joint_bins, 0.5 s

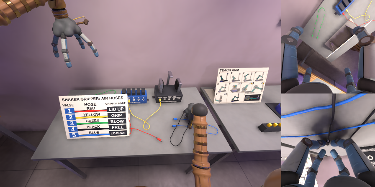R joints 59 6 -48 119 -8 -88 -26, 658 -432 31, 51 -31 -80, 85 31 42, 29, tips 0 -24 179, 24 0 179, 0 25 178, -24 0 179. L joints 46 106 -78 76 -77 105 -57, 765 336 476, 0 0 -100, 0 -100 0, 195, tips 0 110 179, 110 0 179, 0 -110 179, -110 0 179. Torso joints 332. Base. Camera 119 -2 781, 72 -3 -70, -4 -100 0

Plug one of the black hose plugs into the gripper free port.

129 126 129 127 127 130 127 38 128 128 128 128 128 128 128 128 128 128 128 128 128 128 128 128 128 128 128 255 128 128 128 128 128 128 128 128 128 128 128 128 128 128 128 128
